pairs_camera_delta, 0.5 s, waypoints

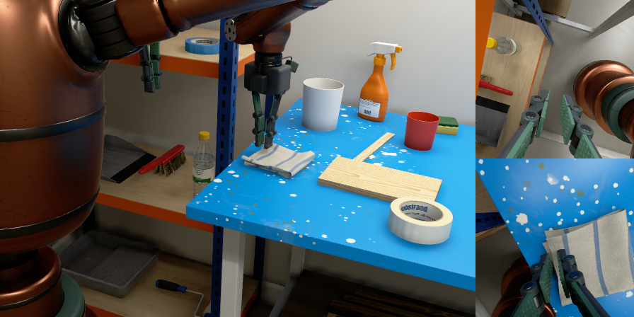R 63 -48 1306, -3 92 40, 85 23 -47, 12. L -214 -191 1360, 1 90 44, -35 41 -84, 20. Camera 522, 5 -91 -41

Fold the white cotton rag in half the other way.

R: position x=-35 y=-5 z=-34 rotation rx=-0.4 ry=+0.1 rz=-0.2 grip=+1 | L: position x=+0 y=+0 z=-1
